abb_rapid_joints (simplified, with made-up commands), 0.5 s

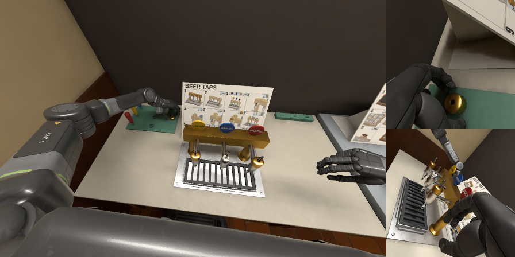R joints 108 114 -111 112 142 -72 -84, 252 -387 222, 14 38 -91, 31 86 40, 26, tips 15 26 124, 24 67 126, 7 68 126, -10 40 66, -21 39 60. L joints 73 35 -93 59 109 -39 -41, 600 203 31, 0 0 -100, -63 78 0, 55, tips 15 -12 124, 24 -82 125, 6 -81 125, -10 -40 66, -21 -39 59. Torso joints 320. Base. Head 7 52. Camera 76 8 623, 60 7 -80, 12 -99 0
T_ROB_R: MoveAbsJ [107.7,114.4,-111.5,111.8,141.7,-71.8,-83.5], v10, fine, tool0;
T_ROB_R: g_MoveTo 26.3;
T_ROB_R: Set_thumb [15.1,26.1,124.2];
T_ROB_R: Set_index [23.7,67.0,125.6];
T_ROB_R: Set_middle [6.6,67.7,125.6];
T_ROB_R: Set_ring [-10.3,40.2,65.7];
T_ROB_R: Set_little [-21.1,39.0,59.6];
T_ROB_L: MoveAbsJ [72.5,35.5,-93.0,59.1,108.6,-38.7,-41.0], v10, fine, tool0;
T_ROB_L: g_MoveTo 54.7;
T_ROB_L: Set_thumb [15.2,-11.8,124.2];
T_ROB_L: Set_index [24.2,-81.6,125.2];
T_ROB_L: Set_middle [6.0,-81.3,125.4];
T_ROB_L: Set_ring [-9.7,-40.1,66.0];
T_ROB_L: Set_little [-21.5,-39.4,59.2];
Set_torso [319.9];
Set_base [0.0,0.0,0.0];
Set_head [6.8,51.7];

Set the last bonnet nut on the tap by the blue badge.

T_ROB_R: g_MoveTo 26.4;
T_ROB_R: Set_thumb [15.0,25.3,124.2];
T_ROB_R: Set_index [23.7,66.4,125.6];
T_ROB_R: Set_middle [6.6,67.8,125.6];
T_ROB_R: Set_ring [-10.3,40.1,65.6];
T_ROB_R: Set_little [-20.9,38.9,59.6];
T_ROB_L: g_MoveTo 37.2;
T_ROB_L: Set_thumb [15.3,-20.3,124.3];
T_ROB_L: Set_index [23.5,-71.8,125.2];
T_ROB_L: Set_middle [6.0,-71.4,125.4];
T_ROB_L: Set_ring [-9.7,-40.2,65.4];
T_ROB_L: Set_little [-21.3,-39.3,58.9];
Set_head [6.7,51.7];
